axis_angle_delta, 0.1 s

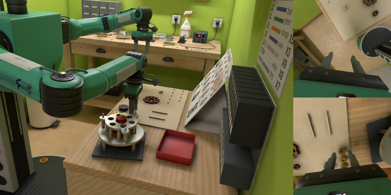R 548 -14 48, 0 0 -100, 0 -100 0, 40. L 470 429 184, 0 0 -100, -70 -71 0, 60. Camera 766 -878 503, -17 90 -41, 98 21 6

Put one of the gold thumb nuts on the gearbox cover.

right position: 0.0 0.0 0.0; rotation: 0.71 -0.66 -0.22 0.1; gripper: 3.6
left position: 0.0 0.0 0.0
